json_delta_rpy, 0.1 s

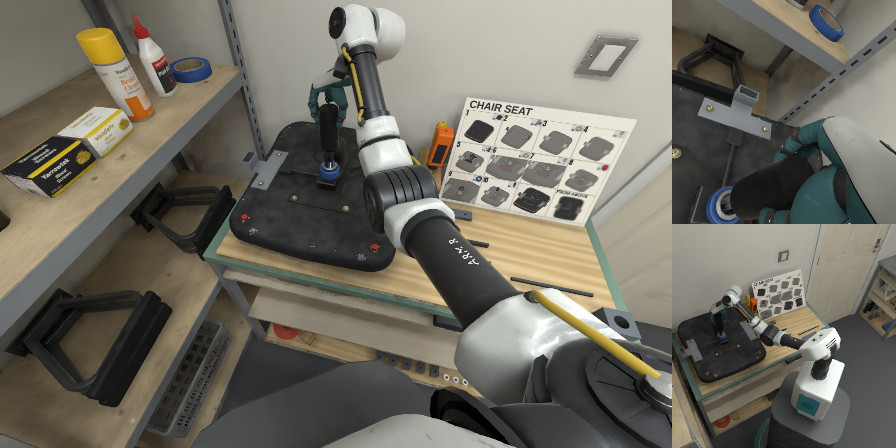R 677 -231 295, 1 0 -100, 80 60 1, 42, tips 15 17 124, 25 73 125, 6 74 125, -10 43 56, -21 42 51. Base. Head -20 50. Camera 76 -30 677, 59 -22 -78, -34 -94 1

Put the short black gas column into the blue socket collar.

{"arm": {"position": {"x": 0.2, "y": -0.1, "z": -2.8}, "grip": 0.28}}
